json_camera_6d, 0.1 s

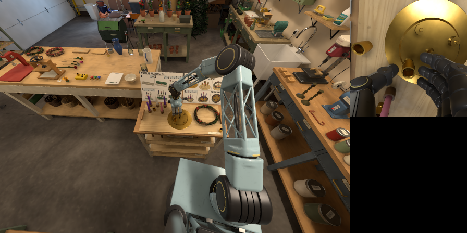R 5 -57 1105, 0 56 83, 20 81 -55, 40, tips 0 -33 176, 30 30 178, 0 31 178, -30 31 178. Camera 965, 0 -56 -83
{"arm": {"position": [0.005, -0.057, 1.105], "rotation": [0.980, -0.163, 0.112, 0.197, 0.810, -0.552], "gripper": 0.040, "thumb": [0.000, -0.033, 0.176], "index": [0.030, 0.030, 0.178], "middle": [0.000, 0.031, 0.178], "ring": [-0.030, 0.031, 0.178]}}

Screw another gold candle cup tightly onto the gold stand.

{"arm": {"position": [0.003, -0.057, 1.105], "rotation": [0.981, -0.162, 0.106, 0.194, 0.811, -0.552], "gripper": 0.040, "thumb": [0.000, -0.033, 0.176], "index": [0.030, 0.030, 0.178], "middle": [0.000, 0.031, 0.178], "ring": [-0.030, 0.031, 0.178]}}
